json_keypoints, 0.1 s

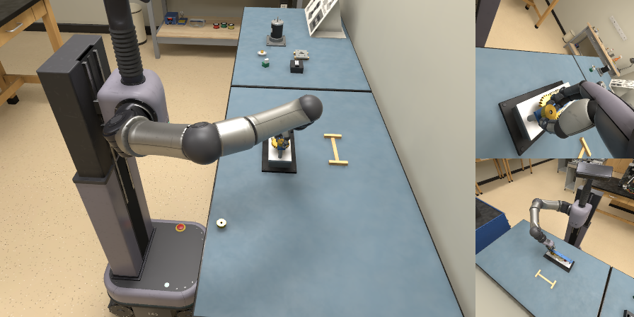R 487 -41 102, 0 -1 -100, -38 92 0, 19, tips 13 23 104, 20 54 105, 5 54 105, -9 37 47. Base. Camera 414 -879 770, -5 75 -66, 100 8 0
{"arm": {"points": [487.1, -39.9, 222.1, 494.2, -58.5, 102.2, 479.4, -22.7, 102.0], "thumb": [12.8, 23.0, 104.2], "index": [19.8, 54.5, 105.1], "middle": [5.4, 54.1, 104.7], "ring": [-8.8, 36.5, 46.8]}, "base": [0.0, 0.0, 0.000]}

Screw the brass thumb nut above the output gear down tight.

{"arm": {"points": [486.8, -41.0, 223.4, 491.9, -51.7, 103.4, 482.9, -29.8, 103.4], "thumb": [13.7, 30.0, 102.2], "index": [19.7, 49.5, 104.1], "middle": [5.3, 51.2, 103.7], "ring": [-8.8, 36.6, 46.8]}, "base": [0.0, -0.1, 0.000]}
